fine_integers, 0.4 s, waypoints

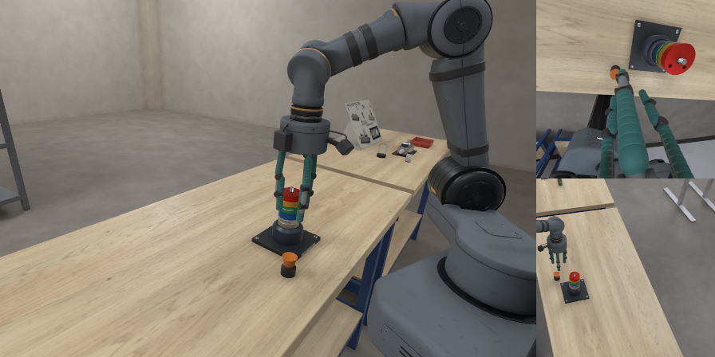R 398 145 1024, 2 0 -100, 95 -30 2, 56. Base. Camera -79 516 1323, 79 -49 -36, -50 -86 7
39751,14502,102401,25223,18513,165,5640,0,0,0

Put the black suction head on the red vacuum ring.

37510,15985,91607,25794,17915,94,5641,-5,0,0
